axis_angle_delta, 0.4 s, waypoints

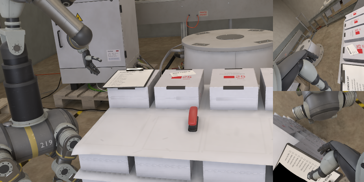R 420 -85 787, 51 -76 -40, -22 34 -91, 65, tips 13 1 105, 17 80 107, 3 77 105, -10 77 102, -24 80 90. L 590 -95 1122, 0 0 -100, -100 0 0, 81, tips 13 10 103, 18 -89 104, 3 -89 105, -11 -90 102, -24 -88 86. Camera -294 -1655 1222, 48 81 -33, 84 -54 -9

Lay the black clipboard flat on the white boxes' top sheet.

right position: 1.2 1.0 -3.5; rotation: -0.59 -0.44 0.68 10.4; gripper: 5.0; thumb: 0.0 0.9 0.0; index: 0.0 0.0 -0.2; middle: 0.0 -0.4 0.0; ring: 0.0 -0.3 0.0; little: 0.1 -0.5 0.2
left position: 0.1 0.1 -0.1; rotation: 0.12 -0.96 0.26 0.3
